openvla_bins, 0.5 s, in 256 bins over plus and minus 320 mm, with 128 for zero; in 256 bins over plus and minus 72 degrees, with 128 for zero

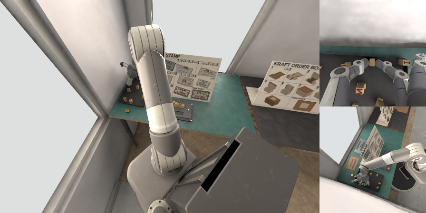R -239 -200 942, -40 46 79, 22 -79 57, 17, tips 0 -23 175, 30 118 163, 0 17 176, -30 118 162. Base. Head -42 54. Camera 679, 0 -59 -81

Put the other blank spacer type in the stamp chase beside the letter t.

128 128 128 128 128 128 23 128 129 129 128 129 127 128 128 129 128 129 127 128 128 128 128 128
